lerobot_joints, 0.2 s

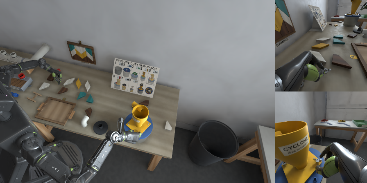R joints 63 78 -58 97 46 -57 100, 572 -501 221, 56 24 -79, 47 -88 7, 17, tips 15 24 124, 15 69 125, 6 43 74, -10 40 66, -21 39 59. L joints 56 71 -75 63 142 -65 -48, 448 419 37, -26 -50 -82, -88 47 -1, 0, tips 14 -40 123, 17 -53 125, 7 -45 63, -10 -41 57, -22 -42 51. Torso joints 400. Base. Camera 190 -790 1314, 46 39 -80, 71 -70 7
{"right_j1.pos": 62.8, "right_j2.pos": 78.5, "right_j3.pos": -57.7, "right_j4.pos": 96.8, "right_j5.pos": 46.4, "right_j6.pos": -57.3, "right_j7.pos": 99.9, "right_grip.pos": 18, "right_thumb_x.pos": 14.9, "right_thumb_y.pos": 24.3, "right_thumb_z.pos": 123.9, "right_index_x.pos": 15.3, "right_index_y.pos": 68.9, "right_index_z.pos": 125.3, "right_middle_x.pos": 6.4, "right_middle_y.pos": 43.3, "right_middle_z.pos": 73.8, "right_ring_x.pos": -10.3, "right_ring_y.pos": 40.1, "right_ring_z.pos": 65.8, "right_little_x.pos": -21.1, "right_little_y.pos": 39.4, "right_little_z.pos": 59.0, "left_j1.pos": 55.6, "left_j2.pos": 70.9, "left_j3.pos": -75.1, "left_j4.pos": 62.8, "left_j5.pos": 142.1, "left_j6.pos": -64.6, "left_j7.pos": -47.8, "left_grip.pos": 0, "left_thumb_x.pos": 14.1, "left_thumb_y.pos": -40.1, "left_thumb_z.pos": 123.5, "left_index_x.pos": 17.0, "left_index_y.pos": -52.7, "left_index_z.pos": 125.4, "left_middle_x.pos": 6.6, "left_middle_y.pos": -44.5, "left_middle_z.pos": 63.2, "left_ring_x.pos": -10.3, "left_ring_y.pos": -41.4, "left_ring_z.pos": 56.7, "left_little_x.pos": -21.7, "left_little_y.pos": -41.7, "left_little_z.pos": 50.8, "t1.pos": 400.3, "forward.pos": 0.0, "left.pos": 0.0, "turn_left.pos": 0.0}

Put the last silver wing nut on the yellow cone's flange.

{"right_j1.pos": 63.3, "right_j2.pos": 79.6, "right_j3.pos": -56.5, "right_j4.pos": 103.8, "right_j5.pos": 48.2, "right_j6.pos": -60.1, "right_j7.pos": 100.0, "right_grip.pos": 13, "right_thumb_x.pos": 14.9, "right_thumb_y.pos": 27.2, "right_thumb_z.pos": 123.4, "right_index_x.pos": 15.3, "right_index_y.pos": 66.3, "right_index_z.pos": 124.8, "right_middle_x.pos": 6.3, "right_middle_y.pos": 43.5, "right_middle_z.pos": 74.0, "right_ring_x.pos": -9.9, "right_ring_y.pos": 40.1, "right_ring_z.pos": 65.6, "right_little_x.pos": -20.8, "right_little_y.pos": 39.5, "right_little_z.pos": 59.1, "left_j1.pos": 57.3, "left_j2.pos": 76.2, "left_j3.pos": -73.9, "left_j4.pos": 70.0, "left_j5.pos": 140.9, "left_j6.pos": -64.9, "left_j7.pos": -43.4, "left_grip.pos": 1, "left_thumb_x.pos": 20.1, "left_thumb_y.pos": -60.1, "left_thumb_z.pos": 115.5, "left_index_x.pos": 20.1, "left_index_y.pos": -32.6, "left_index_z.pos": 116.0, "left_middle_x.pos": 6.6, "left_middle_y.pos": -44.6, "left_middle_z.pos": 62.9, "left_ring_x.pos": -10.2, "left_ring_y.pos": -43.3, "left_ring_z.pos": 55.8, "left_little_x.pos": -21.4, "left_little_y.pos": -41.8, "left_little_z.pos": 50.5, "t1.pos": 400.4, "forward.pos": 0.0, "left.pos": -0.1, "turn_left.pos": 0.0}
